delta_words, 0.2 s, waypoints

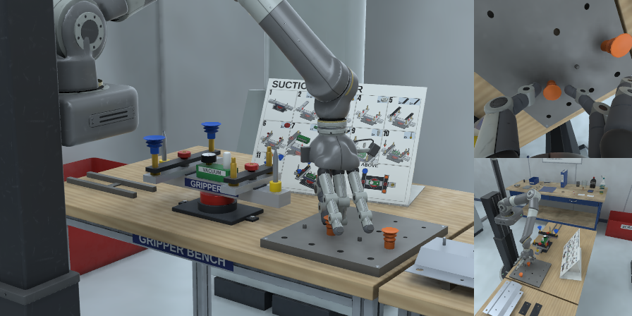R 193 502 1544, 2 100 -7, 21 -7 -98, 44, tips 0 -35 176, 30 123 159, 0 33 178, -30 124 158. Base. Camera 555, 0 24 97, 100 1 0

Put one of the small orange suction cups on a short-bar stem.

R right 0 tipaway 0 close 1t500502500i500503498m500498500r500502498 B500500500
